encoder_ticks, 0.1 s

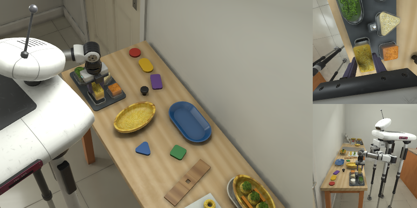R joints -105 95 81 137 80 93 67, 501 188 81, 0 0 -100, 98 -18 0, 43. Torso joints 605. Base. Camera -113 -763 1418, 45 42 -79, 73 -69 5
854,3125,2966,3612,2957,3104,2811,43,605,0,0,2048

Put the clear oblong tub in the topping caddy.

853,3114,2995,3619,2987,3092,2809,33,605,0,0,2048
